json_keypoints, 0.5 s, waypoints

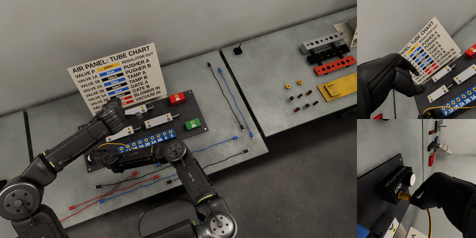R 553 174 90, 72 -2 -70, 0 100 -3, 0, tips 13 34 104, 14 45 105, 6 36 58, -9 35 50, -18 34 45. L 567 -25 406, 0 0 -100, -100 0 0, 15, tips 13 -20 105, 13 -58 105, 5 -37 62, -8 -33 55, -18 -32 50. Base. Camera 186 -123 1220, 33 -11 -94, -34 -94 -1
{"right": {"points": [467.1, 176.6, 173.9, 553.2, 164.0, 90.6, 553.1, 184.0, 90.0], "thumb": [12.8, 34.3, 104.3], "index": [13.7, 45.5, 105.3], "middle": [5.6, 36.4, 57.7], "ring": [-8.5, 34.8, 50.1], "little": [-17.9, 34.1, 45.1]}, "left": {"points": [567.5, -25.1, 526.5, 549.7, -25.0, 406.5, 584.5, -24.9, 406.4], "thumb": [12.6, -20.0, 104.5], "index": [13.1, -58.3, 105.1], "middle": [5.3, -36.5, 62.3], "ring": [-8.3, -33.4, 55.5], "little": [-17.9, -32.5, 50.1]}, "base": [0.0, 0.0, 0.000]}

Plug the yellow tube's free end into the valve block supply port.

{"right": {"points": [465.7, 176.0, 176.1, 551.9, 161.0, 93.1, 551.9, 185.8, 92.2], "thumb": [12.5, 25.3, 104.4], "index": [13.1, 52.4, 105.3], "middle": [5.6, 37.3, 61.5], "ring": [-8.5, 34.0, 55.8], "little": [-18.3, 33.1, 48.4]}, "left": {"points": [566.8, -25.0, 526.7, 549.4, -24.8, 406.8, 583.7, -24.8, 406.7], "thumb": [12.8, -20.4, 103.8], "index": [13.0, -58.5, 105.1], "middle": [5.2, -36.6, 62.1], "little": [-17.2, -32.5, 50.3]}, "base": [0.1, 0.0, 0.000]}
